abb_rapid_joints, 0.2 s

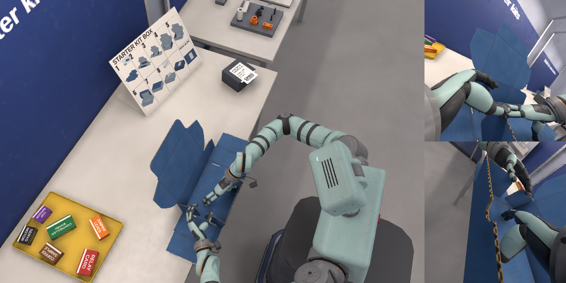R joints 66 41 -52 113 75 -80 45, 493 -7 798, 2 1 -100, 58 81 2, 81, tips 14 -31 89, 18 110 90, 4 110 91. L joints 70 75 -82 115 81 29 57, 522 100 883, -1 -99 -14, -99 2 -12, 47, tips 15 -13 105, 18 -70 106, 8 -75 105. Torso joints 144. Base. Camera 321 509 2137, 19 -47 -86, -92 -38 0
T_ROB_R: MoveAbsJ [66.0,40.9,-51.7,113.0,74.8,-80.1,45.4], vmax, fine, tool0;
T_ROB_R: g_MoveTo 80.6;
T_ROB_R: Set_thumb [14.3,-31.4,88.7];
T_ROB_R: Set_index [18.2,110.3,89.8];
T_ROB_R: Set_middle [3.6,110.4,90.6];
T_ROB_L: MoveAbsJ [69.6,75.2,-82.1,115.4,81.4,28.8,57.5], vmax, fine, tool0;
T_ROB_L: g_MoveTo 47.4;
T_ROB_L: Set_thumb [15.2,-12.7,105.4];
T_ROB_L: Set_index [17.6,-70.2,106.2];
T_ROB_L: Set_middle [7.6,-75.1,105.3];
Set_torso [143.6];
Set_base [0.0,0.0,0.0];

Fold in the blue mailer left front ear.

T_ROB_R: MoveAbsJ [65.8,40.6,-52.2,112.3,74.9,-80.0,44.9], vmax, fine, tool0;
T_ROB_R: Set_thumb [15.5,-29.4,90.6];
T_ROB_R: Set_middle [4.1,100.6,95.7];
T_ROB_L: MoveAbsJ [69.5,74.6,-82.4,114.5,80.8,28.6,57.9], vmax, fine, tool0;
T_ROB_L: g_MoveTo 33.9;
T_ROB_L: Set_thumb [14.2,-25.7,102.4];
T_ROB_L: Set_index [17.6,-58.2,104.2];
T_ROB_L: Set_middle [3.6,-69.1,104.3];
Set_base [0.1,0.0,0.0];
